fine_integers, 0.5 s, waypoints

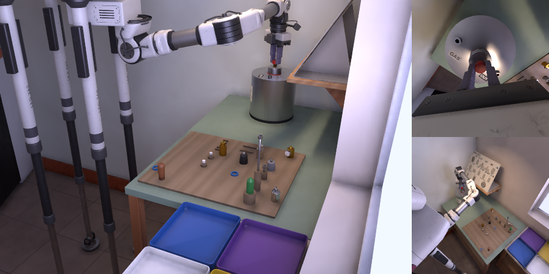R 753 254 246, 0 0 -100, 65 -76 0, 24. Base. Camera 736 -1438 741, -14 88 -46, 99 16 0
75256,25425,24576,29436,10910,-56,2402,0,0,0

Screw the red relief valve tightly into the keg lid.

75332,25309,24571,31080,-4586,-67,1173,-9,7,-1
